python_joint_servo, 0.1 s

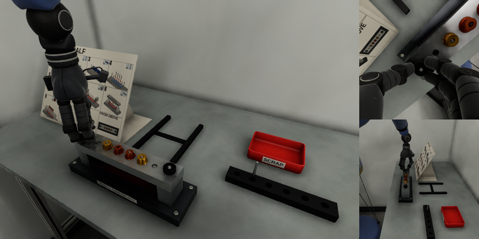R joints 128 17 -119 124 -57 21 -28, 583 7 125, 0 -1 -100, -75 -67 1, 16, tips 0 -19 176, 15 18 177, -15 20 178. Torso joints 606. Base. Camera 319 -420 435, 74 40 -54, 47 -88 -1
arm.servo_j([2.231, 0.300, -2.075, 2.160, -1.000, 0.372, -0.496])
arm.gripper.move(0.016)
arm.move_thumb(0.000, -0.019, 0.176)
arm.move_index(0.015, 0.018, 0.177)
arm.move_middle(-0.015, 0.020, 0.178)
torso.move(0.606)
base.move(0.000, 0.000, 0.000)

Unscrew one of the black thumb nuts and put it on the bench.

arm.servo_j([2.255, 0.286, -2.105, 2.166, -0.954, 0.371, -0.918])
arm.gripper.move(0.001)
arm.move_thumb(0.000, -0.009, 0.172)
arm.move_index(0.015, 0.008, 0.173)
arm.move_middle(-0.015, 0.011, 0.175)
